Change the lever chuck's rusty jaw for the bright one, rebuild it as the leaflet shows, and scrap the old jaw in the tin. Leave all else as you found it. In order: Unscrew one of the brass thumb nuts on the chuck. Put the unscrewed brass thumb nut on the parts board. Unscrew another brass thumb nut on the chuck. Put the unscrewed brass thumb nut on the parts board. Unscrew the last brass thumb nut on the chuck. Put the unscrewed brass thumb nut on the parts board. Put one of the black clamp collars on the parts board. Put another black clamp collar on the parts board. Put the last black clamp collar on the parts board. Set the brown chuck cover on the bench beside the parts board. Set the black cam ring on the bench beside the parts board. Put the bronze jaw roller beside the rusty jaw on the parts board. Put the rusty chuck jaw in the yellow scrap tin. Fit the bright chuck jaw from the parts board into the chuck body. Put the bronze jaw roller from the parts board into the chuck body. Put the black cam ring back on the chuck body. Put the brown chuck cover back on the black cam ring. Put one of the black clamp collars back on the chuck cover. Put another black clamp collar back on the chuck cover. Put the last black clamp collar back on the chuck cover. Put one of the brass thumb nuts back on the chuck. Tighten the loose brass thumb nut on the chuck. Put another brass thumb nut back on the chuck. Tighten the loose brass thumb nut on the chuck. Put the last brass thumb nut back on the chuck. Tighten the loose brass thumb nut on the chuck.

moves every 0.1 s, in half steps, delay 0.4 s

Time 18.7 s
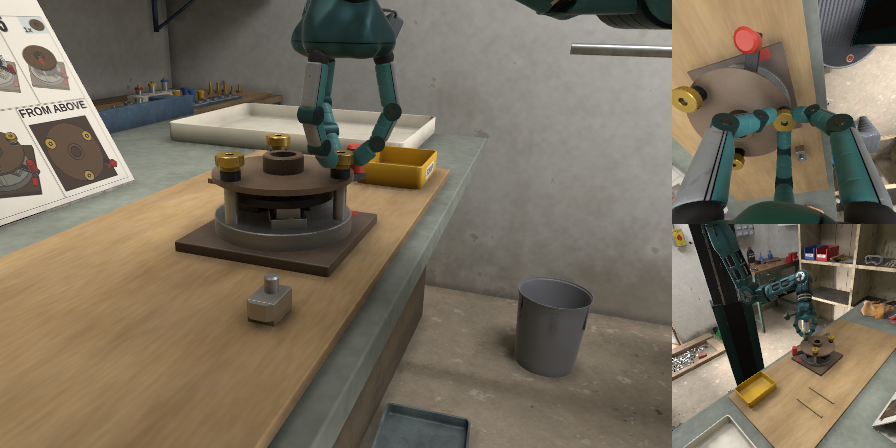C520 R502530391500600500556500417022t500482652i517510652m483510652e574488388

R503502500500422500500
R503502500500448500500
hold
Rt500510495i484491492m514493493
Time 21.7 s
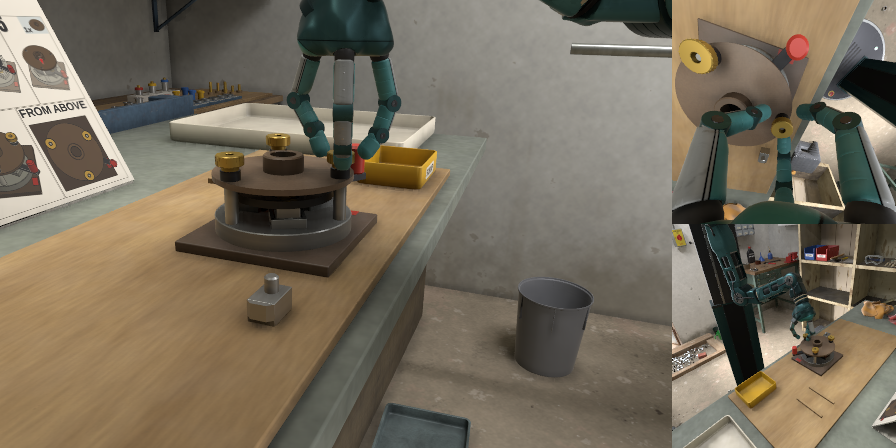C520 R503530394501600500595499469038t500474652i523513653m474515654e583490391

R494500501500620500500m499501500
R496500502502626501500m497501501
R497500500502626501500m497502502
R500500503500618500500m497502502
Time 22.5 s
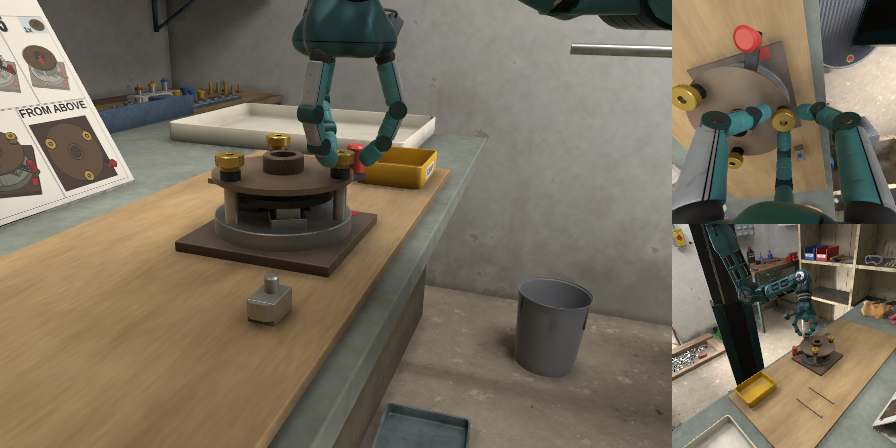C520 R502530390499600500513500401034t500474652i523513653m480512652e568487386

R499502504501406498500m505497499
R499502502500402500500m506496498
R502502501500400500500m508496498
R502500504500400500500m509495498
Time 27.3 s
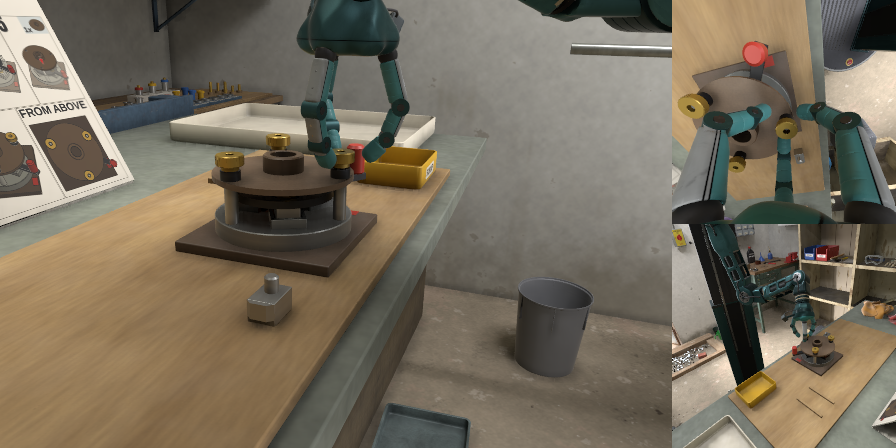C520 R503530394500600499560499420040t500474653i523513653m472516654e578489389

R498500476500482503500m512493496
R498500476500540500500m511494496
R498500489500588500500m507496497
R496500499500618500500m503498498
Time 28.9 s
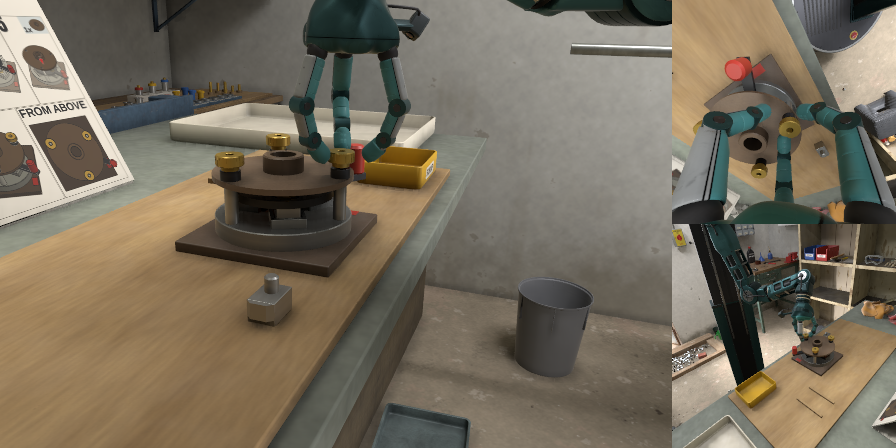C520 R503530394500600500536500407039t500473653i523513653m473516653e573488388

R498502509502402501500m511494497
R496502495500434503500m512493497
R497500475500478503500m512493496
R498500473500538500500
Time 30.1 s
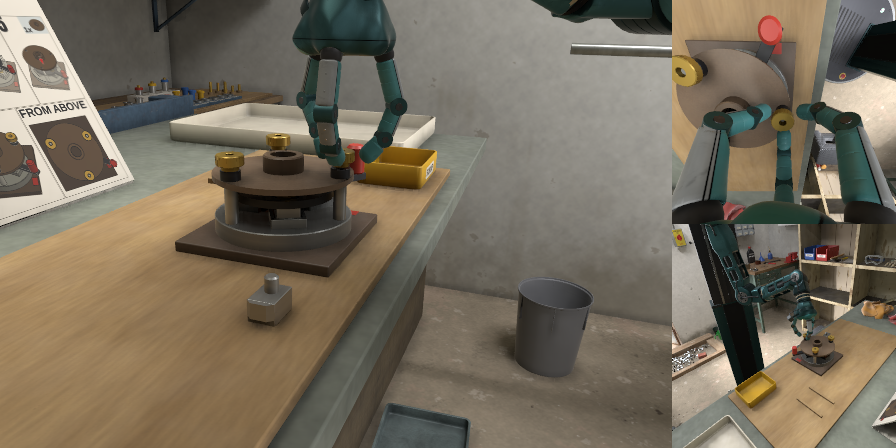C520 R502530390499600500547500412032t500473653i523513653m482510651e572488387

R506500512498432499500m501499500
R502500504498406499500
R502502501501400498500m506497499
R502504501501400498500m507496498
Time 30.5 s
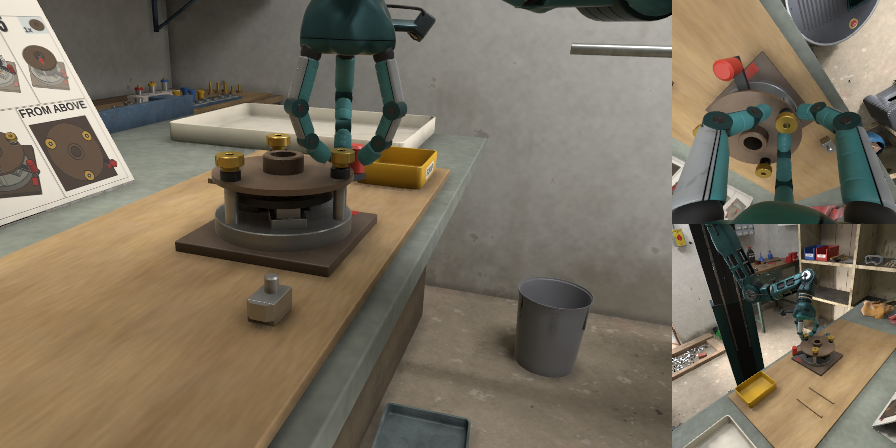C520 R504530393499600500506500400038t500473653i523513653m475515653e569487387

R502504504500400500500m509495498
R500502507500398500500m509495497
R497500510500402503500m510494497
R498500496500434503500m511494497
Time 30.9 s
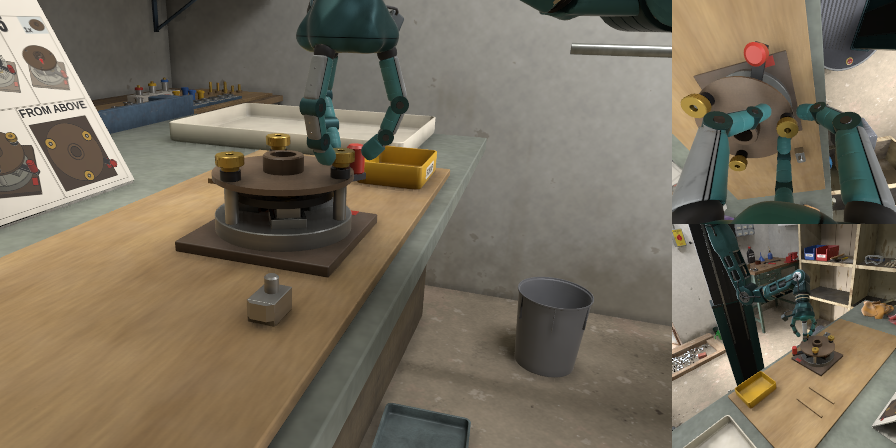C520 R503529394500600500559500419040t500473653i523513653m472516654e577489389

R498502476500480503500m511493496
R499502474500538500500m511494496
R497500488500588500500
R496498499500618500500m503498499
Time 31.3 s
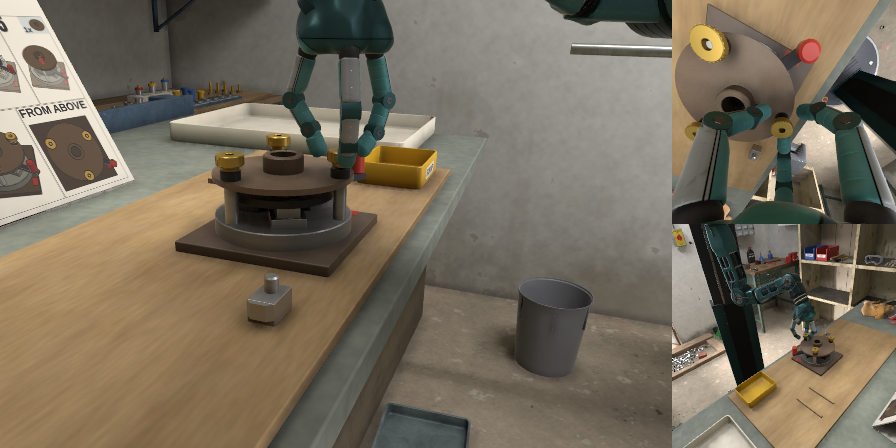C520 R502530394501600499596499473039t500473653i523513653m473516654e583490391

R494498501502626501500m501499500
R497498500502626501500m500500499
R499498502500624500500m499500500
R508498513501586498500
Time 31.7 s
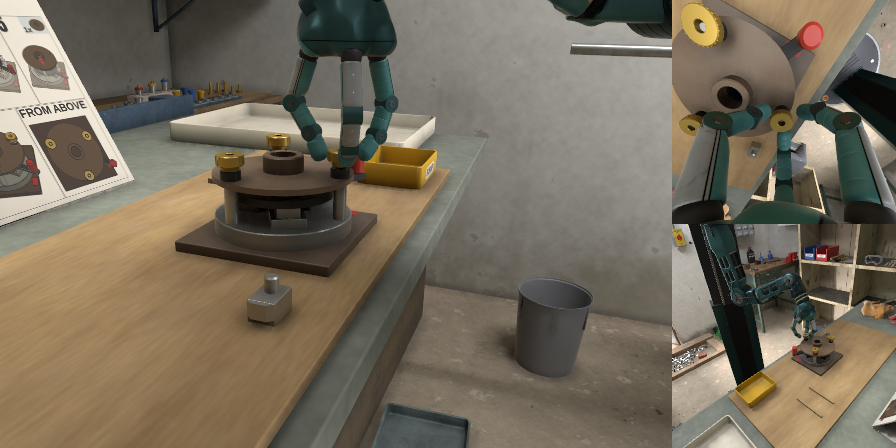C520 R502530390501600499581499441032t500473653i523513653m482510651e578489389

R516500525m498501501
R516502522500478497500m499501501
R508500513498434499500
R502500504500408500500
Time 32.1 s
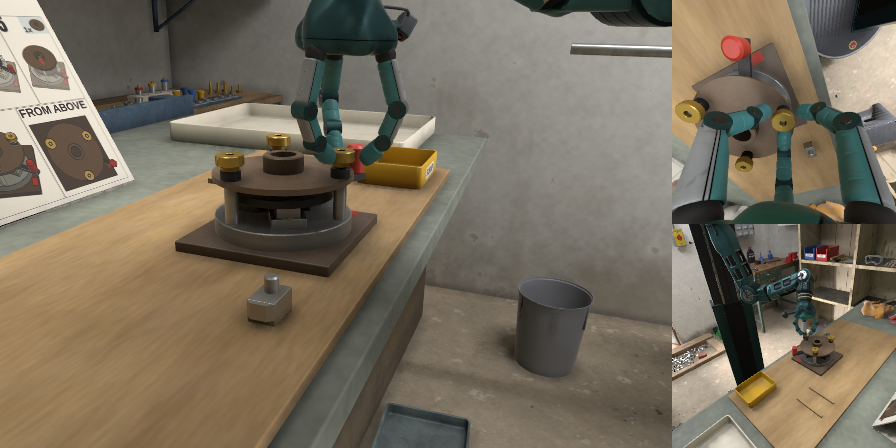C520 R502530391499600499508499400033t500473653i523513653m481511651e567486386

R500502500501400498500m506496498
R503504500501398498500m508495498
R502504504500398500500m509495497
R502502507500400500500m510494497
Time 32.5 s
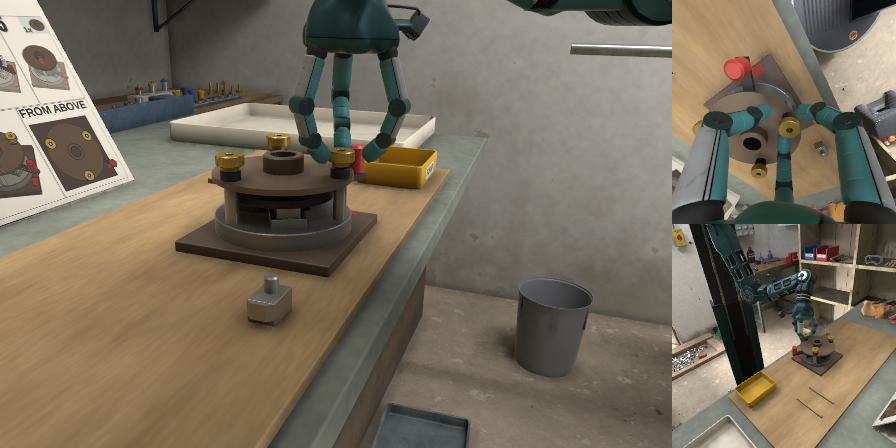C520 R503529394499600499528500404039t500473653i523513653m473516654e573488388

R499500512500406503500
R497498498500466503500m511494496
R497498478502542501500m511493496
R496498472500594500500m511493496
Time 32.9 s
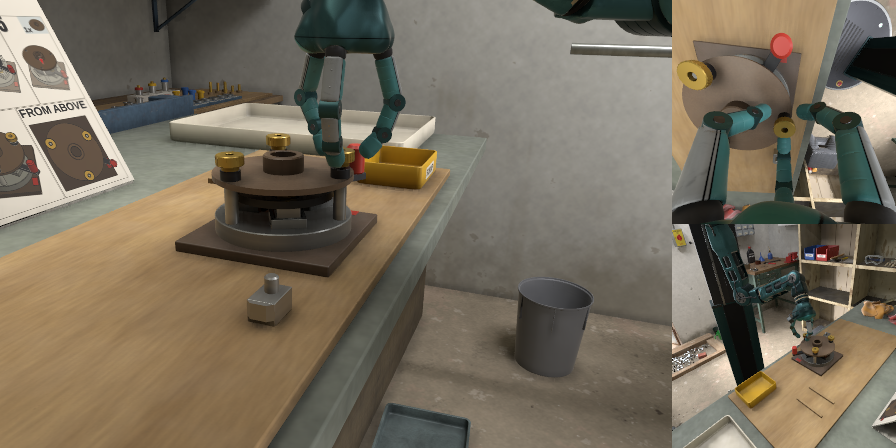C520 R503530393501600499583499444039t500473653i523513653m473516654e581490390

R491498486500614503500
R492500497502620501500
R496500502500620500500m501499499
R499498502500598500500m500500499
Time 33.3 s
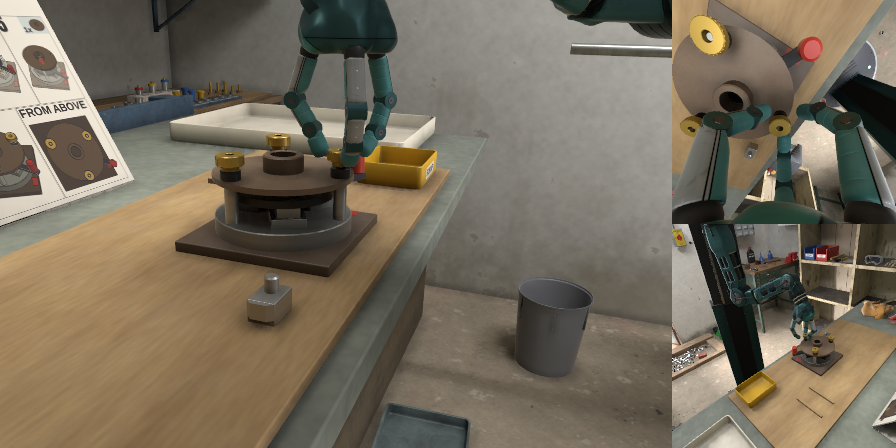C520 R503529391501600500586499449034t500473653i523513653m480512652e579490389

R499498502501564498500m499501501
R500500500501532498500m498501501
Rm498501501
Rm497502501
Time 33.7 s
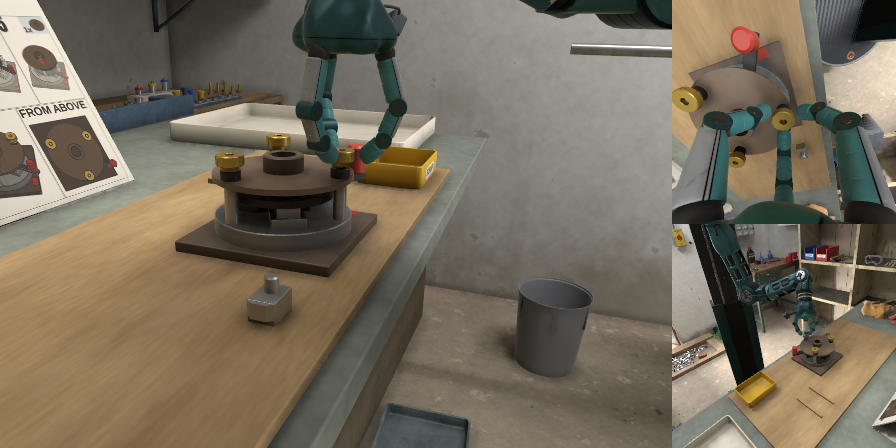C520 R502529390499600499520500402032t500473653i523513653m483510650e568487386

Rm497502502
Rm497502501
R506500509
R516500525
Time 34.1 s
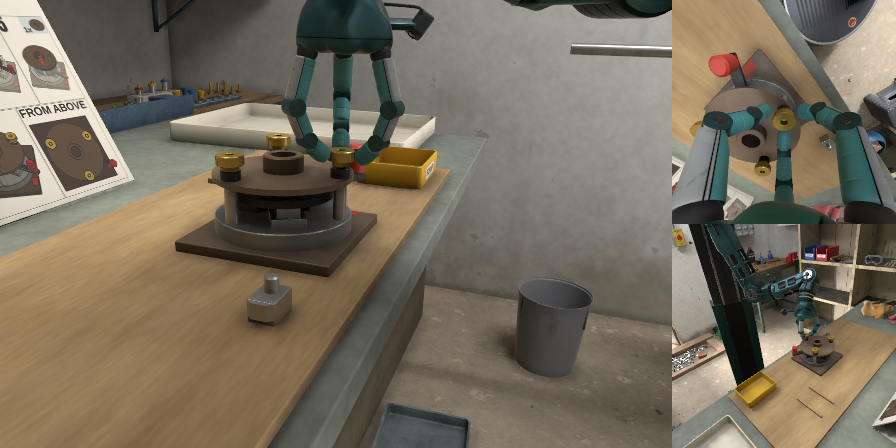C520 R502529390500600500499500400033t500473653i523513653m481511651e565486386

R516500525498476499500
R506500515498440499500
R498502506500412500500
R499502502502402501500m506497499
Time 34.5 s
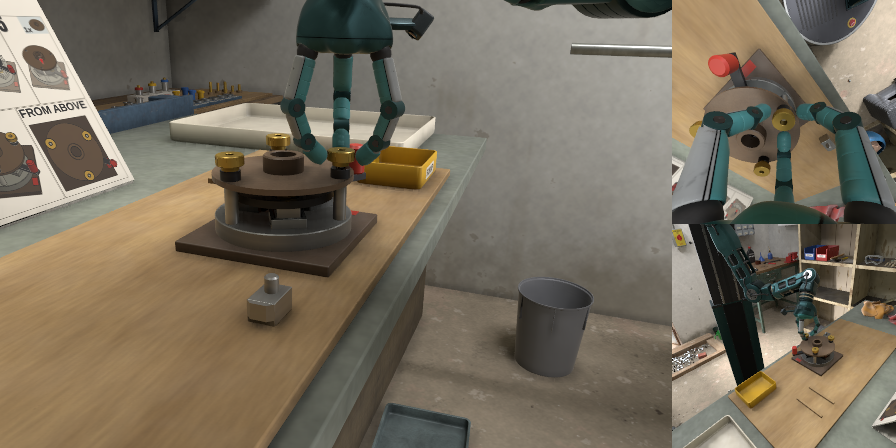C520 R503529391500600500500500400036t500473653i523513653m477513652e567486386

R502500501502400501500m507496499
R503502502500400500500m508495498
R501502506500400500500m509495497
R497502510502402501500m510494497
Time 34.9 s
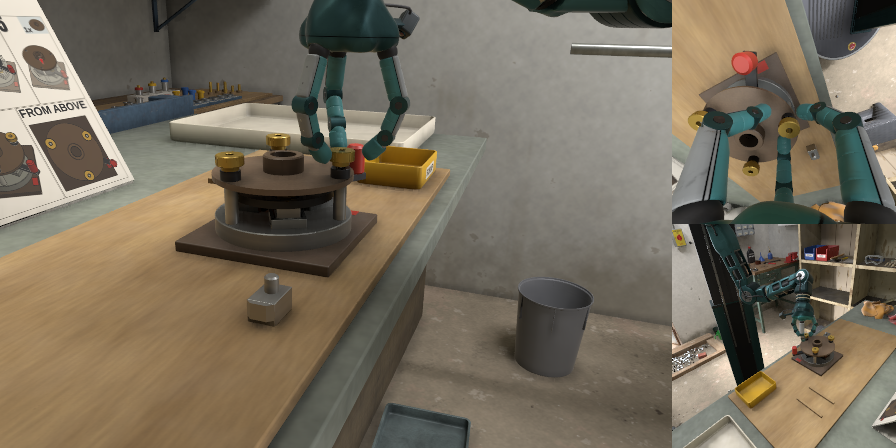C520 R503529394500600499542499409039t500473653i523513653m473516653e575489389

R497500500500428503500m511494497
R498500479500470503500m511493496
R501502473500528500500m511493496
R499502484500582500500
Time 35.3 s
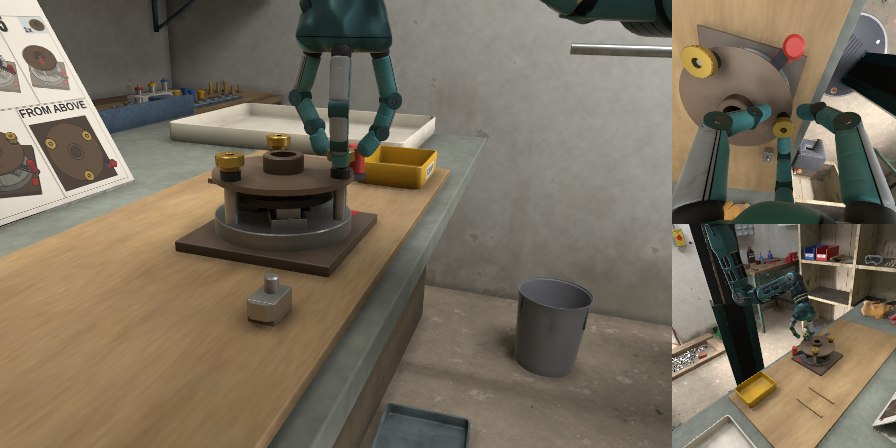C520 R502529394501600499590499457039t500473653i523513653m473516654e582490391

R497500498500614500500
R494498501500624500500m501499500
R496500499501626498500m500500499
R497500500501628498500m499500500
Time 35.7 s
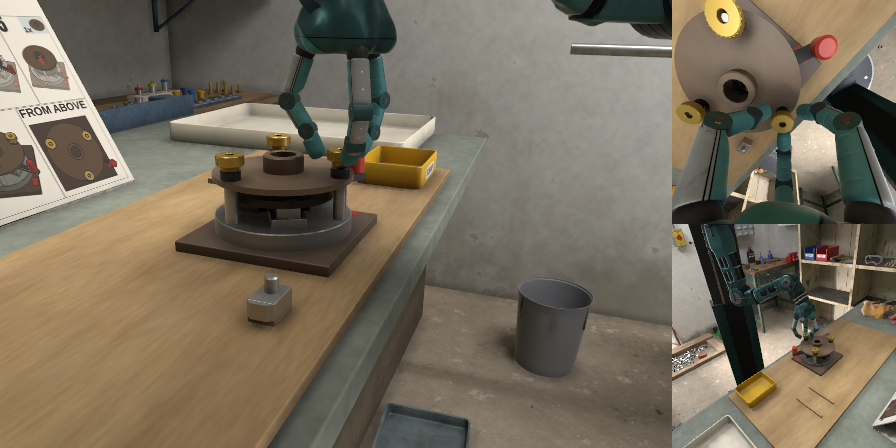C520 R503530390501600499593499463032t500473653i523513653m482510651e581490390

R506498509501596498500m498501501
R517498523501548498500m496502502
R517500523501488498500m496502502
R509500514501440498500
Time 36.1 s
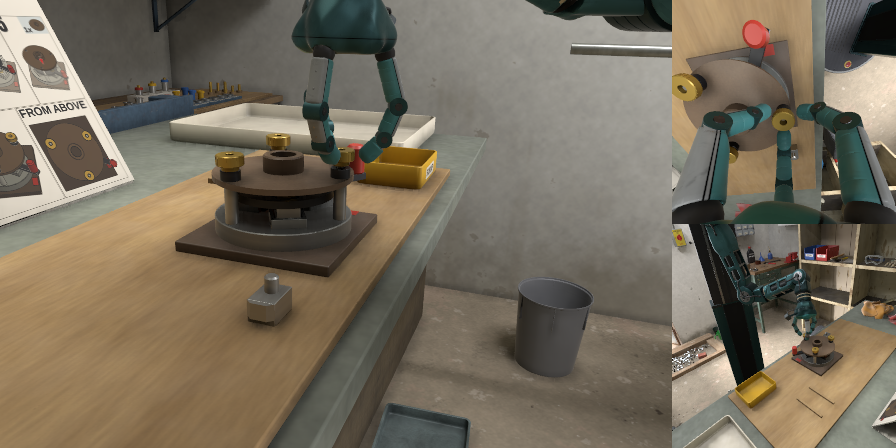C520 R502530390500600499532499405032t500473653i523513653m483510650e569487386

R501500506500410497500
R499502502500402497500
R499502502500400500500m506496498
R500502503500400500500m507496497
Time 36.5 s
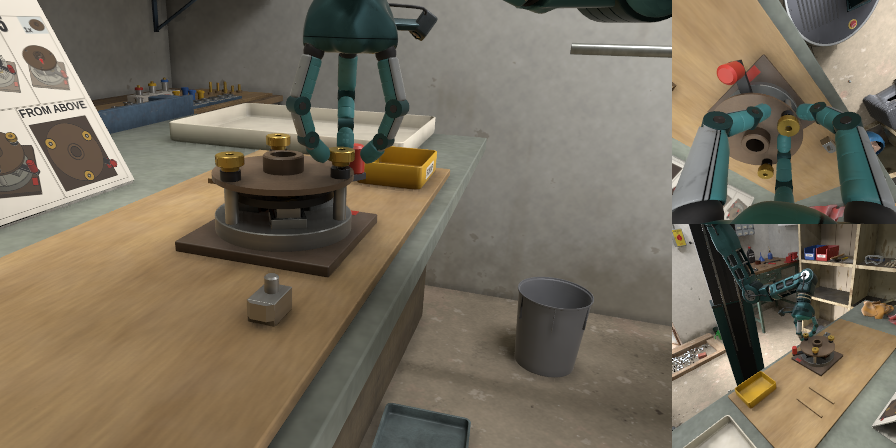C520 R504529393499600500510500401039t500473653i523513653m474515654e570487387

R502502507500398500500m508495497
R500502510500400503500m509495497
R500500497500428503500m510494497
R498498476500470503500
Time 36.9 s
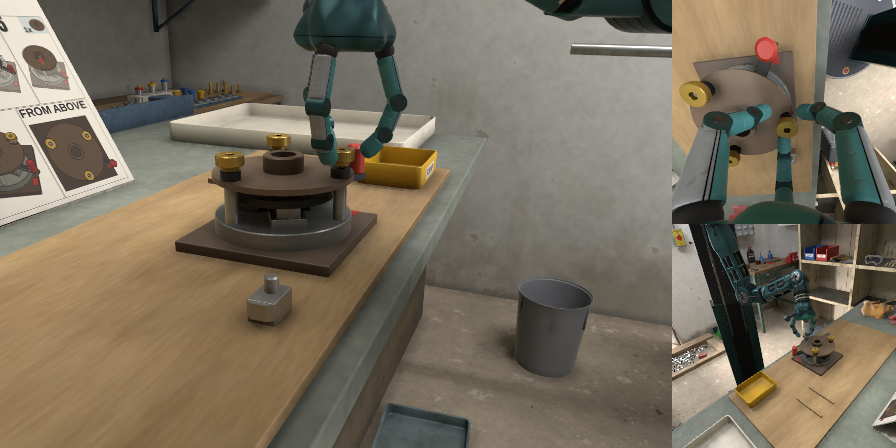C520 R502529394500600499570499428040t500473653i523513653m472516654e579489390

R497498470500526500500m510494497
R496498485500580500500
R497500498500614500500m499501501
R497500500500624500500m495503502
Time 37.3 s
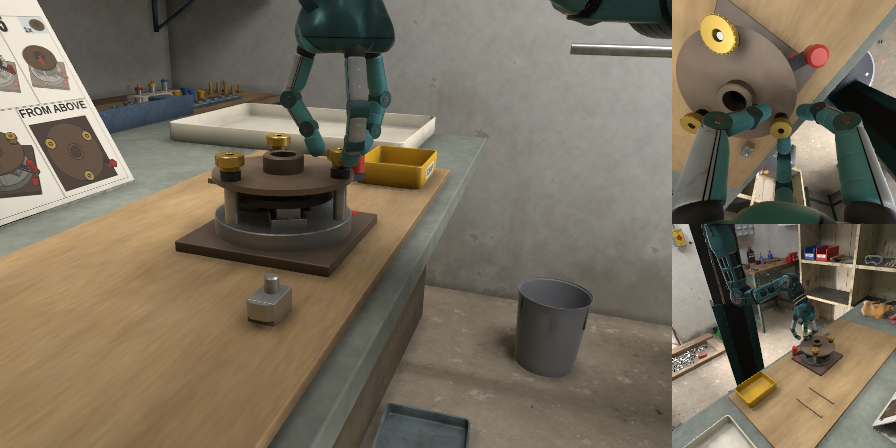C520 R502529393501600500597499477037t500473653i523513653m476514653e583490391

R498500499500626500500
R498500499501626498500
R504500511501596498500
R515500524501546498500
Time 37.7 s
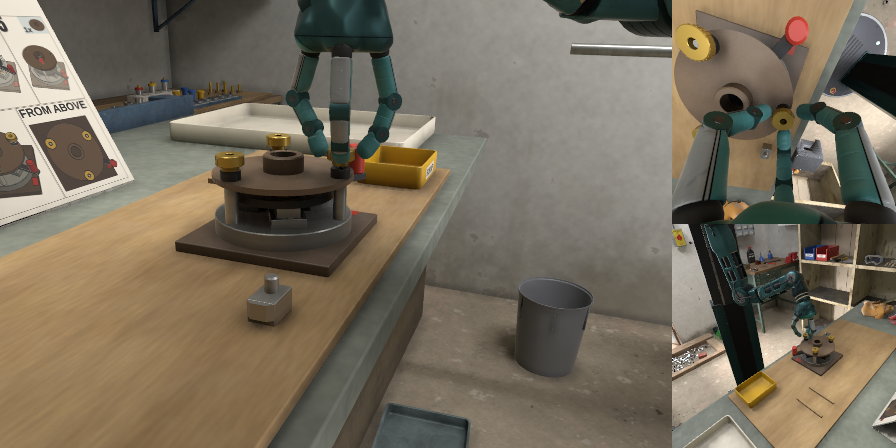C520 R502529390500600499569499428033t500473653i523513653m482511651e575489388

R517500523501488498500
R508500513500440500500
R501502506500412500500
R499502502501402498500m506497498
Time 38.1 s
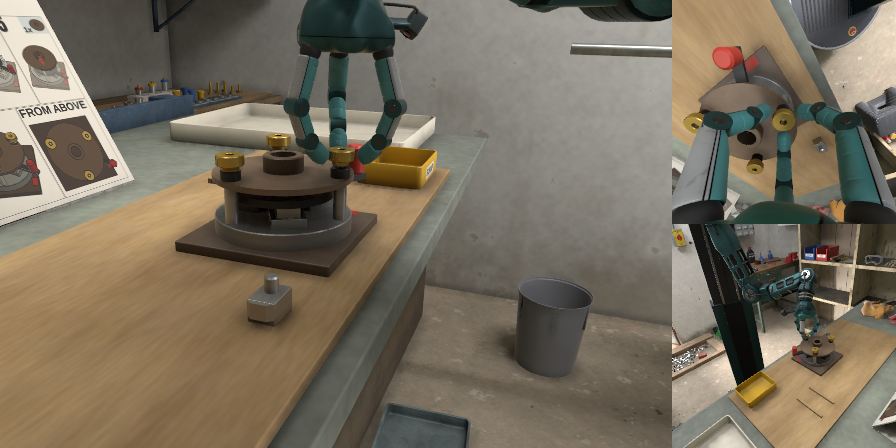C520 R503529392500600500501500400036t500473653i523513653m478513653e567486386

R502502501501400498500m507496498
R502502501500400500500m508495497
R501502506500398500500m509495497
R500502510500400500500m510494497
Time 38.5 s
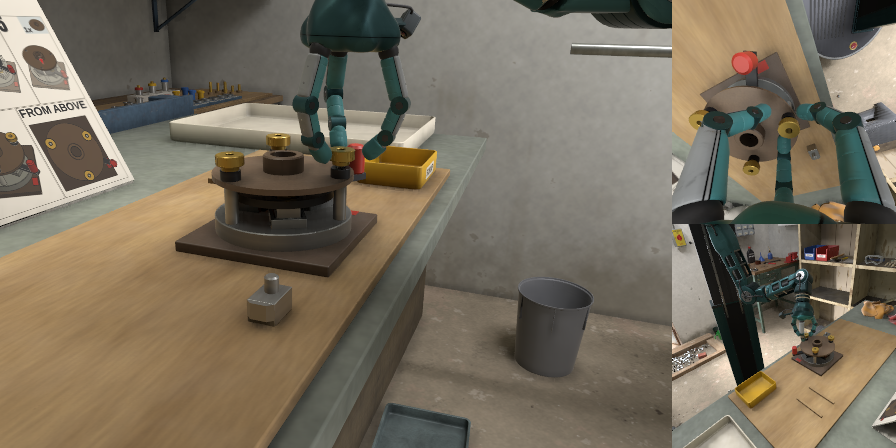C520 R503529394500600500549500413040t500473653i523513653m472516654e575489388

R498500499500452503500m510494497
R497500478500530503500m511494496
R495500471500588500500m511494496
R490498483500612500500
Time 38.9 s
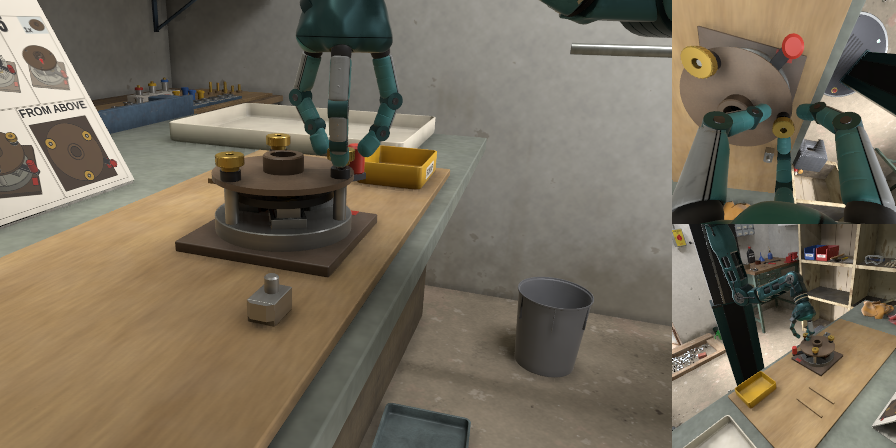C520 R502529394501600500590499457039t500473653i523513653m473516653e582490391

R492498497500618500500
R497498500500620500500m498501501
R500498503501604498500m496502502
R502500501501570498500m495503502
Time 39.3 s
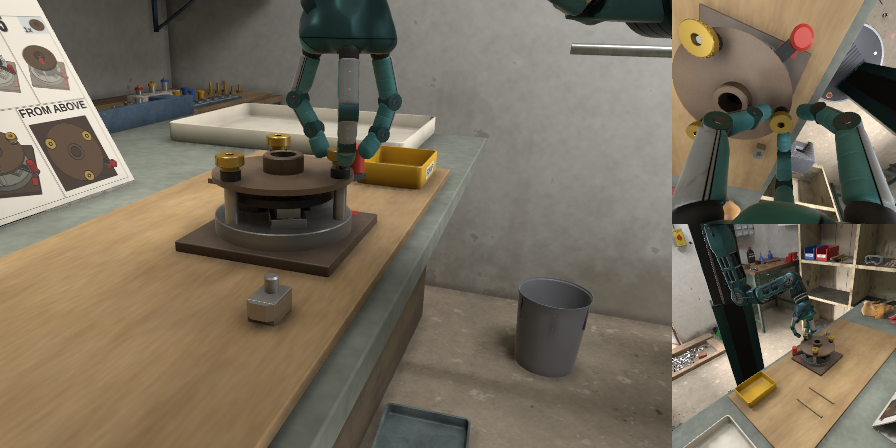C520 R502529390500600499577499436032t500473653i523513653m482510650e577489389

R500500500501536498500
R500500500500514500500m497502501
hold
hold
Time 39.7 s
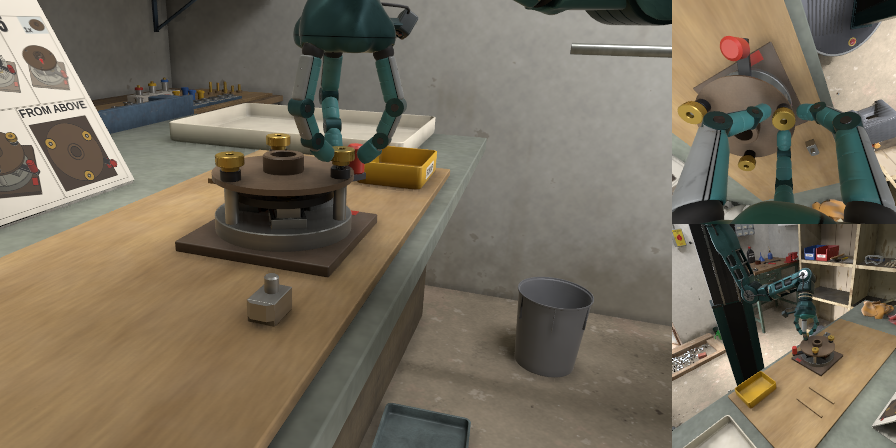C520 R502529390500600500510500401033t500473653i523513653m481511651e566486386

hold
hold
R512500514
R521500526500494500500
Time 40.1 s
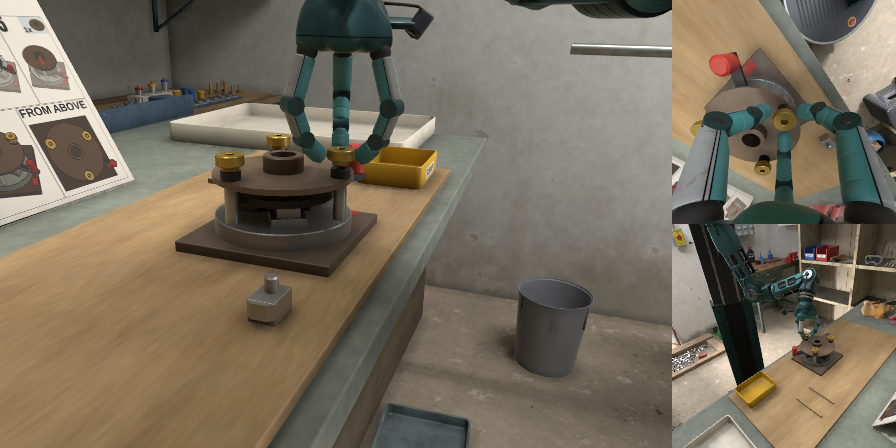C520 R502529390500600500500500400036t500473653i523513653m477513652e565486386

R514500521500462500500
R501502508501428498500m503498499
R498502503501406498500m506497499
R499502502500402500500m507496498
R502502501500400500500m508495498
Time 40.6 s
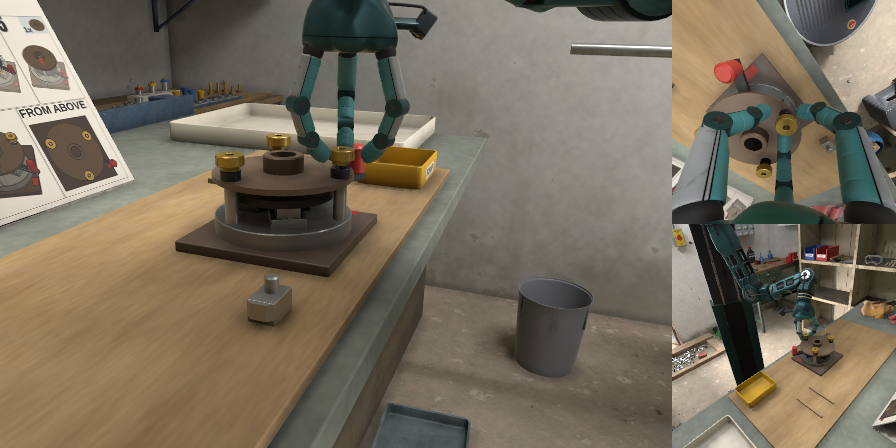C520 R504529393499600499504499400039t500473653i523513653m473516654e569487387

R502502504500400500500m509495497
R500500507502400501500m510495497
R496500509500416503500m510494497
R496500492500482503500
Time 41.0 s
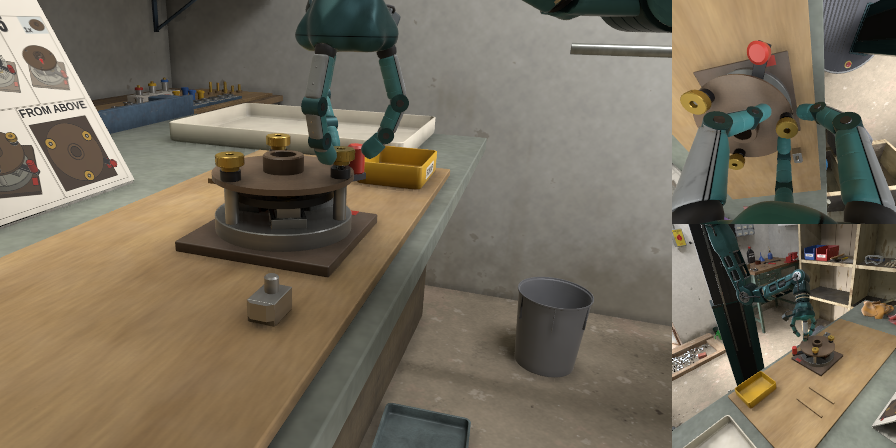C520 R503529394500600499562499422040t500473653i523513653m472516654e578489389

R497502475500556500500m511494496
R497502475500602500500m511494496
R493500490502618501500
R496500499503622500500m501499500
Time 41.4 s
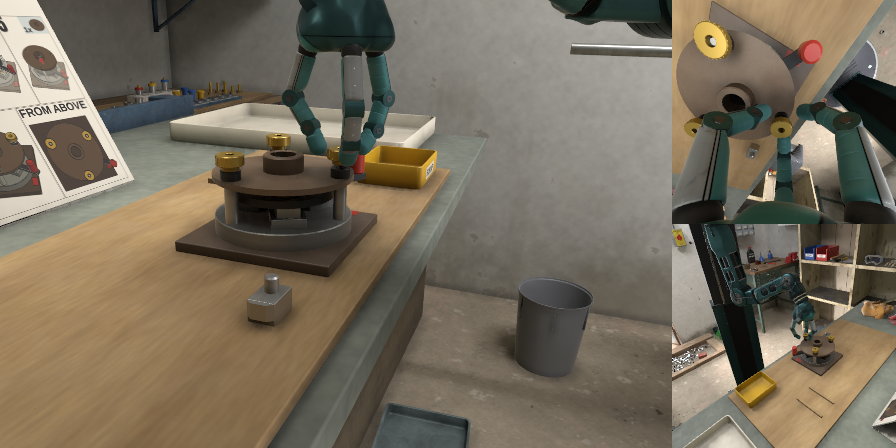C520 R502529393500600500595500468038t500473653i523513653m474515653e582490391

R499498502501620498500m499501501
R499496502500592500500m498501501
R499498502500558500500m496502501
R502500501501526498500m496503502
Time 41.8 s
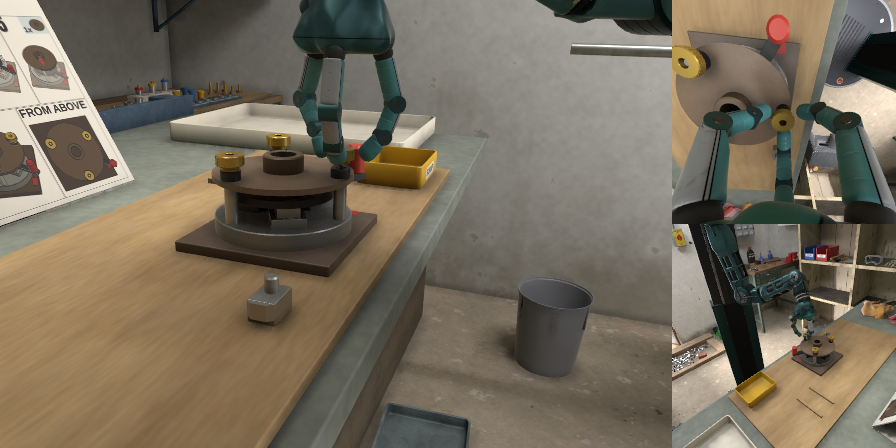C520 R502530390500600499555500417031t500473653i523513653m483510650e573488387

Rm496502501
hold
hold
Rt500503500i498499500m501499500
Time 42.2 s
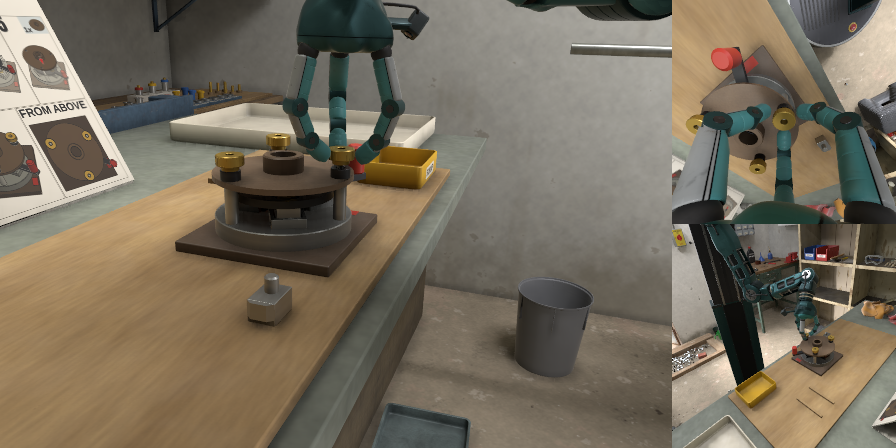C520 R502529390499600500501500400033t500473653i523513653m480511651e565486386

R499498502500498500500t500506500i495497500m504498500
Rt500506500
R499498502500492500500t500506500i495497500m504498500
R500500500500466500500t500506500i495497500m504498500
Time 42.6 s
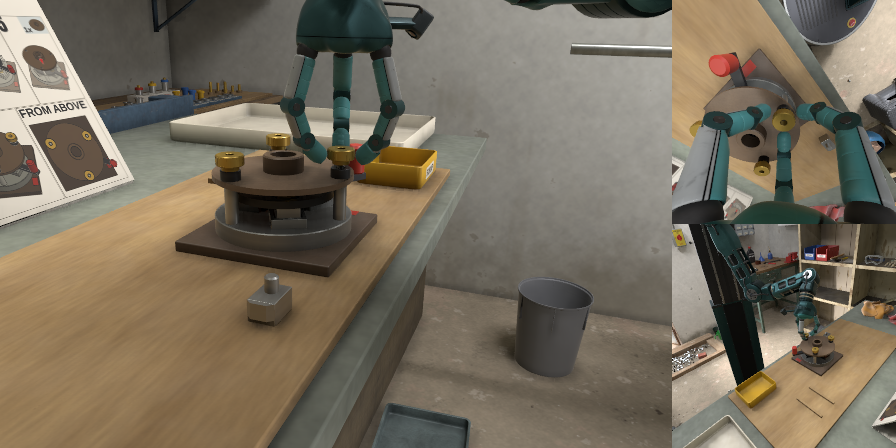C520 R502529390500600500500500400036t500474653i523513653m478513652e565486386

R500502500500438500500t500501499i499500499m504498500
R501502498500414500500t500503499i497498499m501499500
R503502500500400500500t500508497i492495496m506497497
R502502501499394502500t500512495i487492494m510494494
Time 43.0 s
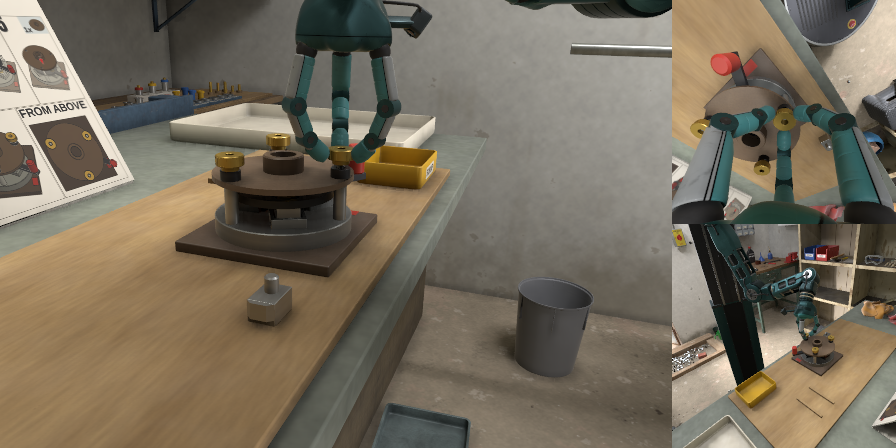C520 R502529391500600500505500400025t500480653i519511653m482511652e566486386

R502502501499394502500t500514493i485491492m514492492
R503502500499394502500t500514494m513492493
R501502498499400502500t500513494
R500500500499434502500
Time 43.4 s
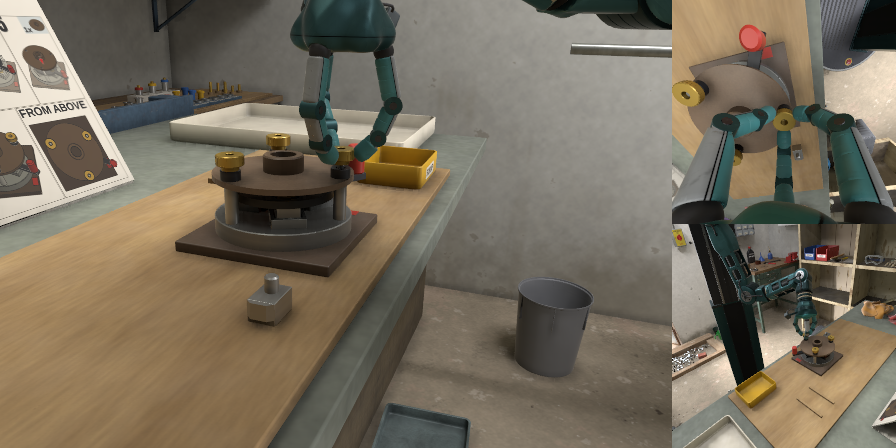C520 R502529391501600500562500422023t500480653i517510653m483510653e576489388

hold
Rt500511495i488493494m511493494
Rt500510496i490494495m509495496
hold
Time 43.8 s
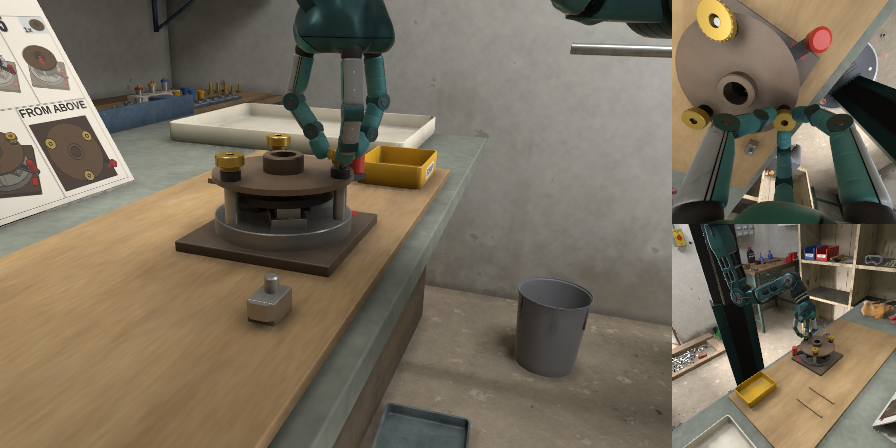C520 R502529390500600500599500484022t500481653i517510652m483510652e583490391

hold
R502502501
R503504500
hold
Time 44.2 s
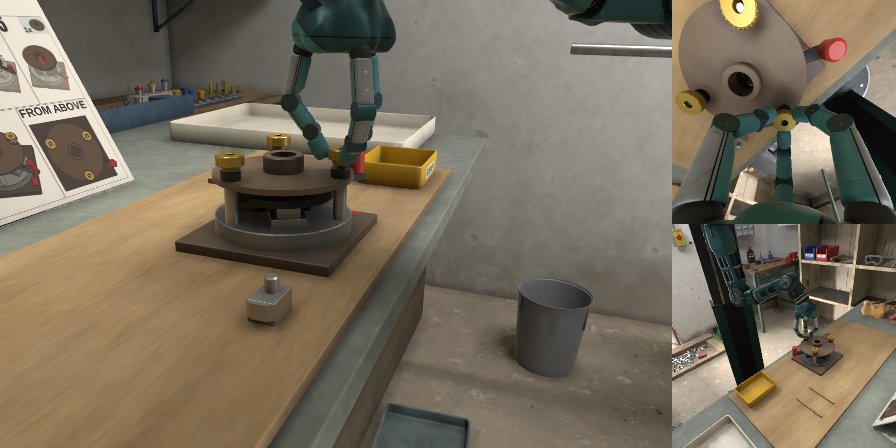C520 R502529390500600500599500485022t500481653i517510653m483510652e583490391

Rt500511496i489493495m510493495
Rt500512495i487492494m512493494
Rt500513494i486491493m513492493
Rt500507497i493496497m507496497
R503502500501504498500t500499500i501500500m500500501
R502502501501520498500m499501500
R502504501500548497500t500499500i501501500m498501500
R502504501498574499500t500499500i502501500
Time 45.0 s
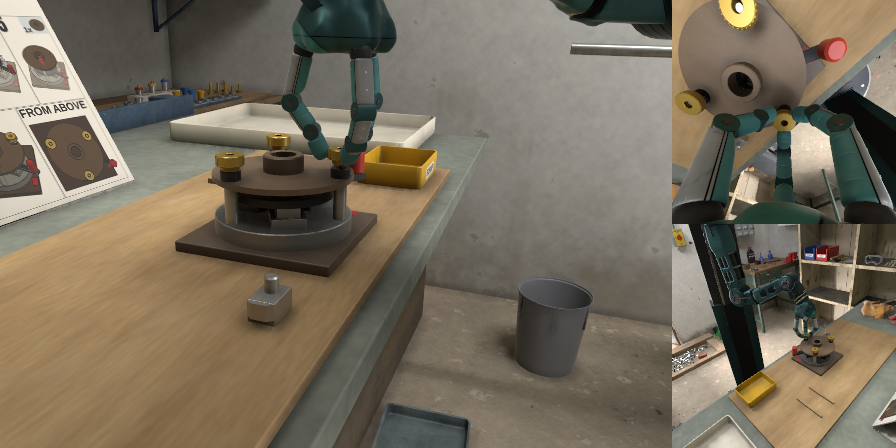C520 R502529390499600500599501485022t500481653i517510652m483510652e583490391

R500502500500594500500t500498500i503502500m498501500
R498500499502604501500t500497500m498501500
R498500499501608498500t500498499
R497500500501606498500
